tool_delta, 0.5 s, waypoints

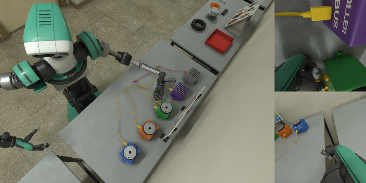R -489 1016 159, 52 57 64, 60 29 -75, 96, tips 15 -12 123, 21 106 124, 4 106 125, -13 107 122, -28 104 102. L 285 1163 467, -12 7 -99, 1 -100 -7, 0, tips 14 -37 123, 16 -58 126, 6 -45 63, -10 -43 56, -22 -42 51. Base. Camera 1207, 8 90 43, 100 -9 0

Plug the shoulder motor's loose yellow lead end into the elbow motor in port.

R500501500500500500500t500500500 L501505477499500501505t500504500i500496500m500500500r500500500l500500500 B500500500
